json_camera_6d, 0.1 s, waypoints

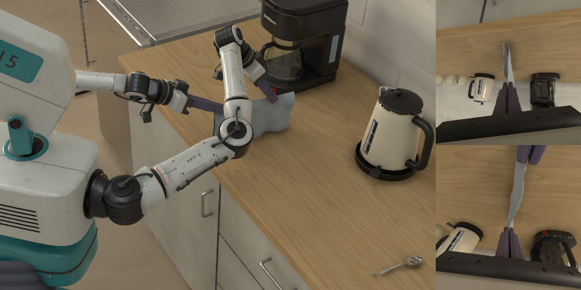R 159 -139 1918, 51 56 65, -38 -53 76, 2. L 4 -104 1868, 84 20 51, -38 -44 81, 3. Camera 2126, 3 -77 -64
{"right": {"position": [0.159, -0.139, 1.918], "rotation": [-0.771, 0.635, 0.052, -0.385, -0.530, 0.756], "gripper": 0.002}, "left": {"position": [0.004, -0.104, 1.868], "rotation": [-0.386, 0.876, 0.289, -0.384, -0.438, 0.813], "gripper": 0.003}}

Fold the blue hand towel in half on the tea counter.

{"right": {"position": [0.149, -0.138, 1.932], "rotation": [-0.774, 0.631, 0.062, -0.390, -0.550, 0.739], "gripper": 0.002}, "left": {"position": [-0.006, -0.103, 1.881], "rotation": [-0.383, 0.878, 0.288, -0.422, -0.443, 0.791], "gripper": 0.003}}
